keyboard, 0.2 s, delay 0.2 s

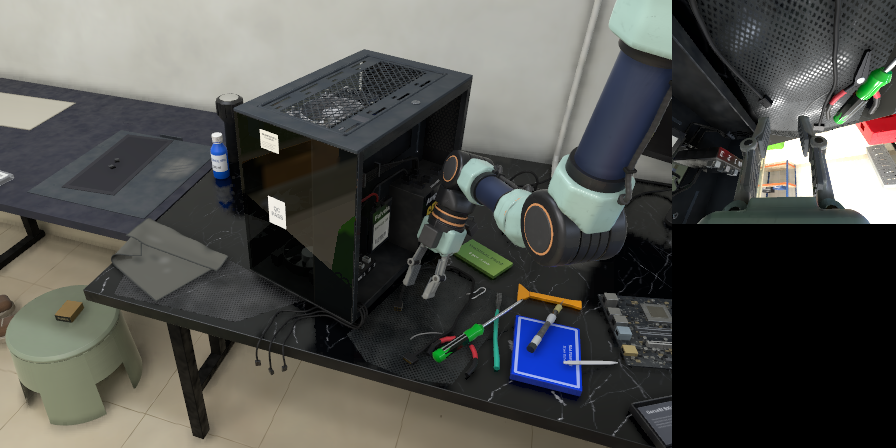R 169 710 805, -30 93 -23, 67 3 -74, 36. Base. Camera 789, 1 58 82, 100 -1 0

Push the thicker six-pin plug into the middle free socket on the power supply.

> a9 f2 w8 q7
